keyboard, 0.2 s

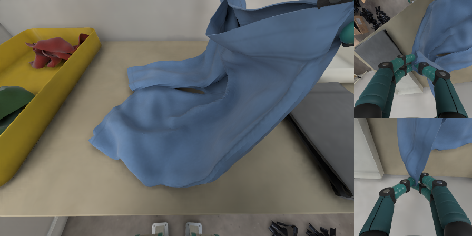R 123 29 418, -5 96 29, -99 -1 -13, 0, tips 0 -4 146, 12 5 148, -12 2 146. L 126 27 110, 20 97 11, -86 12 50, 0, tips 0 8 145, 12 -4 145, -12 -2 146. Base. Head 0 54. Camera 249, 0 81 58, 100 0 0

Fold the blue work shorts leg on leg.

R> a19 r22 w2 i2 e1 j1 L> a19 r22 s1 i1 l1
